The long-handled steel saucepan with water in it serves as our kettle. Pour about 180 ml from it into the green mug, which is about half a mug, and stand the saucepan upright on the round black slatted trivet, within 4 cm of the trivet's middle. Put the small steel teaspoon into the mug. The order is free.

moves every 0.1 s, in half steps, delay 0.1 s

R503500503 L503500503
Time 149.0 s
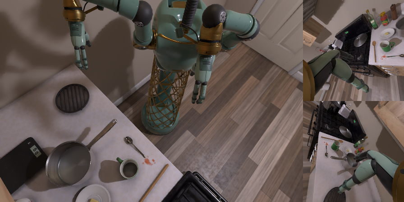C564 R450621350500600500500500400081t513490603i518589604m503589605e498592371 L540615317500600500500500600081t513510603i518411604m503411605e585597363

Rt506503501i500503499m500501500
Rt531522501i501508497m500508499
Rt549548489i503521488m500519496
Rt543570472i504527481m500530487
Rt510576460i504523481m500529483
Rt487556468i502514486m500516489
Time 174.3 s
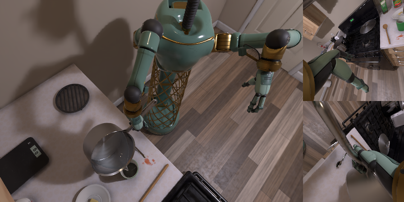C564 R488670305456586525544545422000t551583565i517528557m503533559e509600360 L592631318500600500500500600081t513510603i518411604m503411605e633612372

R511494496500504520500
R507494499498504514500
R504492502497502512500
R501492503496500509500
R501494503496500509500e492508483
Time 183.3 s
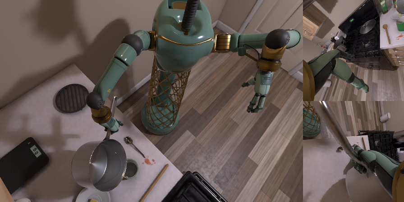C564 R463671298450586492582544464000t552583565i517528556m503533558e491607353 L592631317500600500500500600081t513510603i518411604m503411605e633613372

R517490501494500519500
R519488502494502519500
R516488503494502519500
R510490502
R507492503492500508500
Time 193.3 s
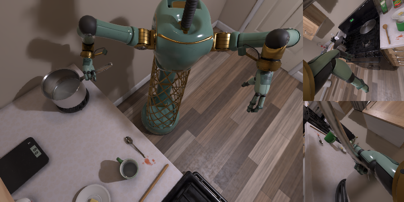C564 R433688364501587451495451413000t552583565i517526554m504530555e449617384 L592631318500600500500500600081t513510603i518411604m503411605e633613372

hold
hold
hold
hold
R504504502499500508500
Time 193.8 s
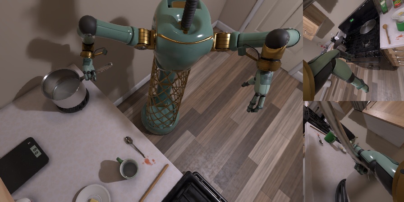C564 R433688364501587451495451413000t552583565i517526554m504530555e449617384 L592631318500600500500500600081t513510603i518411604m503411605e633613372

R504516502e491518496
R504528502498500510500e486530496
R501532503
R501526503496500509500
R503516503
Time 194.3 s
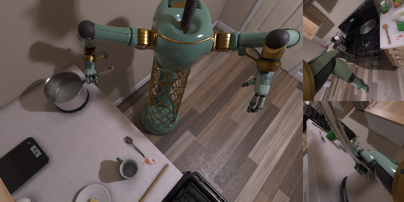C564 R433696364499587450496450414000t552583565i517526554m504530555e446624385 L592631317500600500500500600081t513510603i518411604m503411605e633613372

R505508504
R505504504
hold
hold
hold
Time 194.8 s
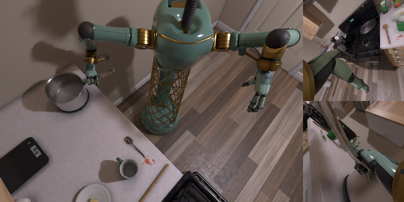C564 R434698364498586450496449414000t552583565i517526554m504530555e445625385 L592631318500600500500500600081t513510603i518411604m503411605e633613372

R502502501502500501500t501498501i501502494m501502494
Ri501505505m501503506
R499500502t502498502i501517523m500516527
R499500502i502538532m500538537
Rt503497502i502538526m499538529
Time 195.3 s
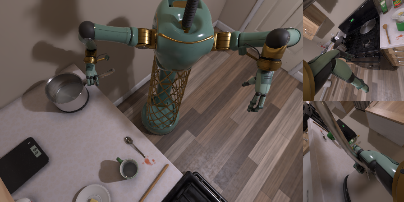C564 R434698364499587450496450413000t552582565i517534569m505536572e445625385 L592631318500600500500500600081t513510603i518411604m503411605e632612371

Rt501498502i502529512m500529513
Ri500513503
Rt501498502i500504501m500504501
R500504504500500500500
hold
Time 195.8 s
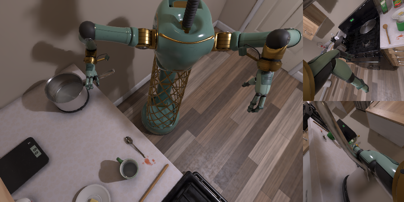C564 R434697364498587450496450413000t554580567i519568588m504571593e445625385 L593631318500600500500500600081t513510603i518411604m503411605e632612371

hold
R502498505t501499500
R501488507
R503478512
R504468519t500500499
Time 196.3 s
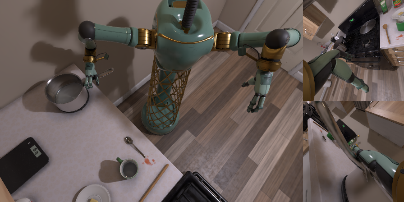C564 R433695365498587451496451413000t555579568i519568588m504571593e446623384 L592631317500600500500500600081t513510603i518411604m503411605e632612371

R505456522
R504444521t499501499
R503434519t500501500
R502428514
R503436508
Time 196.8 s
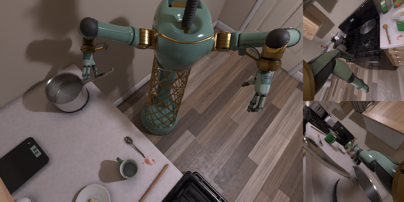C564 R434681370498587451496451413000t554580567i519568588m504571593e449617381 L592631318500600500500500600081t513510603i518411604m503411605e632612372

R501452503e522468499
R502474501e513478506
hold
hold
hold
